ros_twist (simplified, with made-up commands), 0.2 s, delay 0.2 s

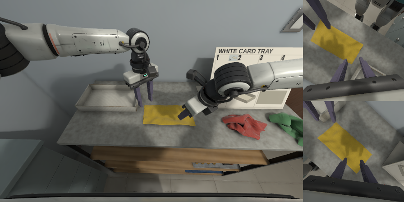R 419 -157 959, 29 10 -95, 53 -85 7, 52. L 477 29 979, -6 -6 -100, -61 79 -1, 48. Base. Head 0 49. Camera 148 0 1353, 66 0 -75, 0 -100 0

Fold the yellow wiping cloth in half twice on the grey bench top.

right_twist: {linear: {x: 0.000, y: 0.036, z: -0.012}, angular: {x: 0.09, y: -0.31, z: -0.36}}
right_gripper: {position: 0.052}
left_twist: {linear: {x: 0.008, y: -0.013, z: -0.006}, angular: {x: 0.01, y: 0.05, z: -0.42}}
left_gripper: {position: 0.052}
cmd_vel: {linear: {x: 0.000, y: 0.000}, angular: {z: 0.00}}
head: {pan: 0.00, tilt: 0.00}
